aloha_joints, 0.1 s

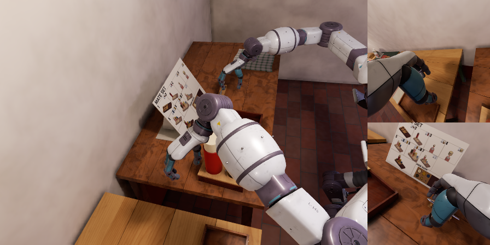R joints 119 73 -81 106 85 -53 26, 766 -352 100, -3 22 -98, 98 22 2, 66, tips 21 15 153, 30 102 155, 6 102 154. L joints 148 60 -91 102 67 -102 80, 775 407 314, 0 0 -100, -70 -72 0, 64, tips 22 -16 153, 30 -100 155, 5 -100 155. Torso joints 280. Base. Camera 525 887 1027, 31 -66 -69, -94 -31 -13
[2.588, 1.044, -1.585, 1.775, 1.171, -1.783, 1.405, 0.54, 0.022, -0.016, 0.153, 0.030, -0.100, 0.155, 0.005, -0.100, 0.155, 2.074, 1.266, -1.411, 1.851, 1.475, -0.926, 0.455, 0.56, 0.021, 0.015, 0.153, 0.030, 0.102, 0.155, 0.006, 0.102, 0.154, 0.280, 0.000, 0.000, 0.000]

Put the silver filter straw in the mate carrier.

[2.589, 1.044, -1.585, 1.775, 1.172, -1.784, 1.404, 0.54, 0.021, -0.016, 0.153, 0.030, -0.101, 0.155, 0.006, -0.100, 0.155, 2.084, 1.237, -1.424, 1.742, 1.457, -0.927, 0.492, 0.56, 0.021, 0.015, 0.153, 0.030, 0.101, 0.155, 0.006, 0.101, 0.154, 0.280, 0.000, 0.000, 0.000]
